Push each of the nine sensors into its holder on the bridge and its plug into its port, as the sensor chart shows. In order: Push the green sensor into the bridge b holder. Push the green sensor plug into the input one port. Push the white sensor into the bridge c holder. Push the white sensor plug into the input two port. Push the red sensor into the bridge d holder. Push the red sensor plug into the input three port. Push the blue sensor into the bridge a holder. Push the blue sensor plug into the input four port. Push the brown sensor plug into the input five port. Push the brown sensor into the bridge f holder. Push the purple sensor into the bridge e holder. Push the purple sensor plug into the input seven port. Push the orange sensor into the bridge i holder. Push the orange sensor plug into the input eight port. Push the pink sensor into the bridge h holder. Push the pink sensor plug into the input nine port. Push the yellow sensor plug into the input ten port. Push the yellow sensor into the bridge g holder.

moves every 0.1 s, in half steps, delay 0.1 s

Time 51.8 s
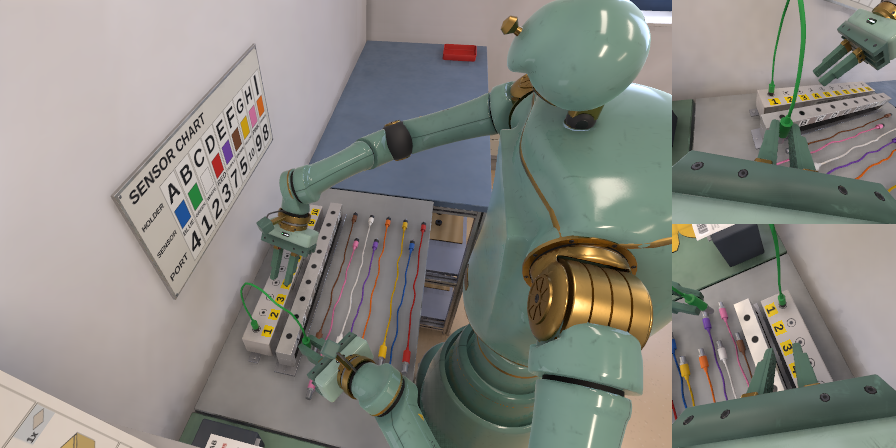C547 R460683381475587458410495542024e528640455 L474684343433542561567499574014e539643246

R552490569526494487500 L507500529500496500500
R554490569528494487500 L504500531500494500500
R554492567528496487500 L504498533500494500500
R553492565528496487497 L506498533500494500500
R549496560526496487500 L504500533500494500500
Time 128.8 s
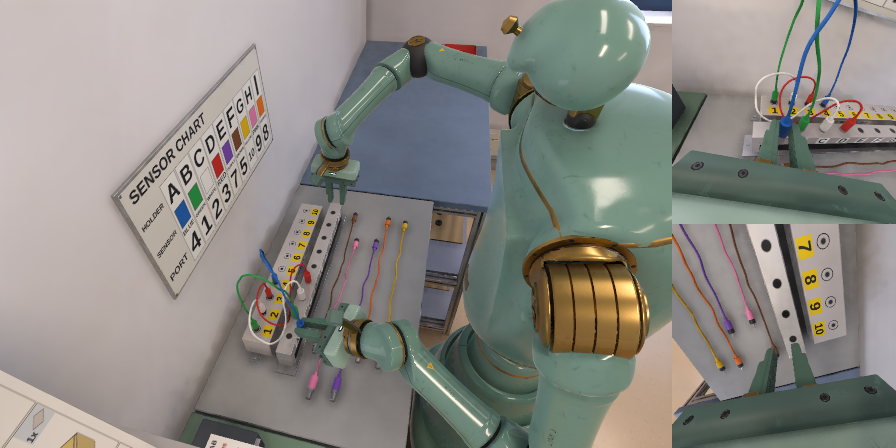C547 R492685444500599511404497528021e541607486 L469685351418542539543499590014e568681285

R535526524530496488500 L488502503
R526526521529498489500 L487504505500496500500
R516526518527498491500 L488502503500496500500
R512526516525498491500 L490502503
R510526513523498493500 L490502503
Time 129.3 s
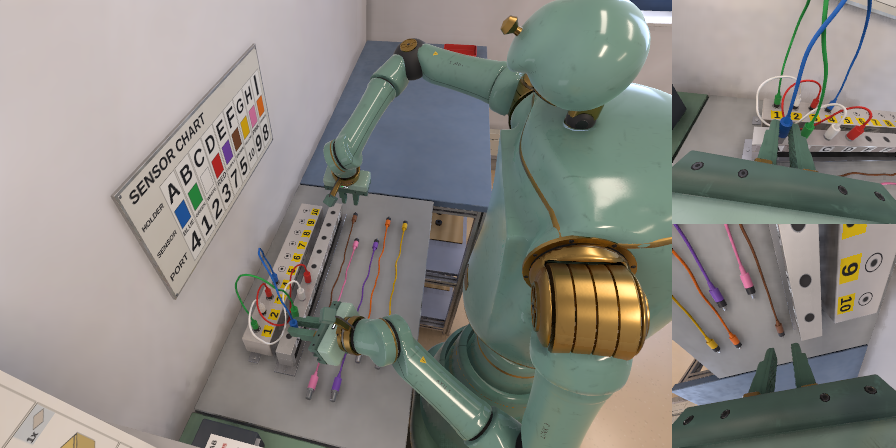C547 R499692450508593536403498526021e535608480 L466685351417542536539499592014e566682289

R511526511521498492500 L490504503
R509526509517500494500 L490502503
R505524507513500495500 L492502503
R503522504508498497500 L492502501
R502522502506500499500 L494502501
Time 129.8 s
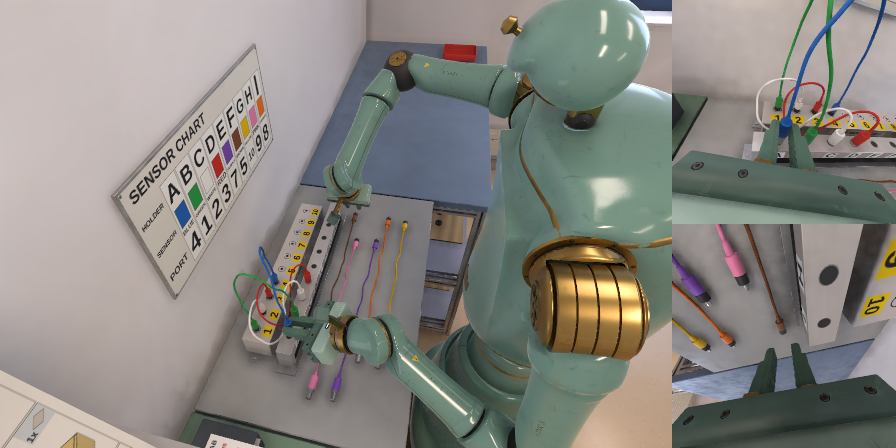C547 R501699453512586550403500525021e530612474 L463686352417542536539499592014e564682290

R502516502504500500500 L496500502
hold
hold
R500500500500500500500
hold
